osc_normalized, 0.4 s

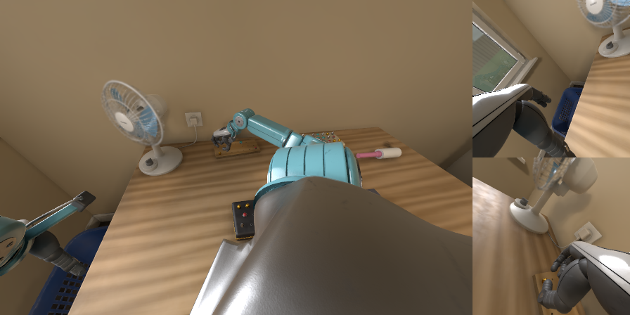R 421 -612 75, 6 0 -100, 98 -20 6, 10, tips 18 29 107, 17 65 108, 6 43 74. L 471 -43 225, 0 0 -100, -100 0 0, 96, tips 15 12 123, 21 -106 124, 4 -106 125. Base. Head -68 42. Camera 123 -78 561, 28 -69 -67, -93 -38 0

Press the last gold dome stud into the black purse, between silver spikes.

[0.113, -0.146, -0.198, -0.004, 0.010, -0.370, 0.79, 0.000, 0.000, 0.000, 0.000, 0.000, 0.000, 0.000, 0.000, 0.000, 0.000, 0.000, 0.000, 0.000, 0.000, 0.000, -1.00, 0.000, 0.000, 0.000, 0.000, 0.000, 0.000, 0.000, 0.000, 0.000, 0.000, 0.000, 0.000, 0.000, 0.000]
